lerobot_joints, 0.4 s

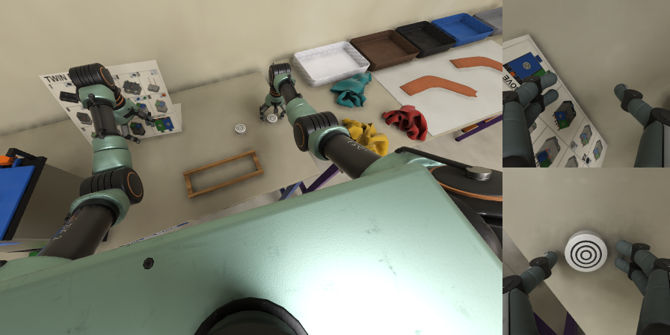R joints 49 4 37 3 -86 -78, 647 -281 23, 0 0 -100, 26 97 0, 71, tips 0 -45 146, 12 44 146, -12 44 146. L joints 45 6 65 4 -109 -37, 627 287 135, 0 0 -100, -82 57 0, 70, tips 0 44 145, 12 -43 146, -12 -43 146. Torso joints 709. Base. Camera 113 -17 688, 40 -11 -91, -27 -96 0
{"right_j1.pos": 49.0, "right_j2.pos": 4.2, "right_j3.pos": 36.9, "right_j4.pos": 2.8, "right_j5.pos": -85.8, "right_j6.pos": -78.2, "right_grip.pos": 56, "right_thumb_x.pos": 0.0, "right_thumb_y.pos": -44.6, "right_thumb_z.pos": 145.7, "right_index_x.pos": 11.5, "right_index_y.pos": 43.5, "right_index_z.pos": 146.4, "right_middle_x.pos": -11.5, "right_middle_y.pos": 43.8, "right_middle_z.pos": 146.3, "left_j1.pos": 44.8, "left_j2.pos": 5.8, "left_j3.pos": 64.9, "left_j4.pos": 4.3, "left_j5.pos": -109.5, "left_j6.pos": -37.2, "left_grip.pos": 55, "left_thumb_x.pos": 0.0, "left_thumb_y.pos": 44.0, "left_thumb_z.pos": 145.5, "left_index_x.pos": 11.5, "left_index_y.pos": -43.0, "left_index_z.pos": 146.2, "left_middle_x.pos": -11.5, "left_middle_y.pos": -43.1, "left_middle_z.pos": 146.1, "t1.pos": 709.2, "forward.pos": 0.0, "left.pos": 0.0, "turn_left.pos": 0.0}

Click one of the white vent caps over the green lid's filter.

{"right_j1.pos": 49.2, "right_j2.pos": 4.2, "right_j3.pos": 36.3, "right_j4.pos": 2.8, "right_j5.pos": -85.4, "right_j6.pos": -78.3, "right_grip.pos": 57, "right_thumb_x.pos": 0.0, "right_thumb_y.pos": -44.8, "right_thumb_z.pos": 145.7, "right_index_x.pos": 11.5, "right_index_y.pos": 43.7, "right_index_z.pos": 146.3, "right_middle_x.pos": -11.5, "right_middle_y.pos": 44.2, "right_middle_z.pos": 146.3, "left_j1.pos": 44.7, "left_j2.pos": 5.8, "left_j3.pos": 64.9, "left_j4.pos": 4.3, "left_j5.pos": -109.4, "left_j6.pos": -37.2, "left_grip.pos": 56, "left_thumb_x.pos": 0.0, "left_thumb_y.pos": 43.7, "left_thumb_z.pos": 145.5, "left_index_x.pos": 11.5, "left_index_y.pos": -43.4, "left_index_z.pos": 146.2, "left_middle_x.pos": -11.5, "left_middle_y.pos": -43.4, "left_middle_z.pos": 146.1, "t1.pos": 707.9, "forward.pos": 0.0, "left.pos": 0.0, "turn_left.pos": 0.0}
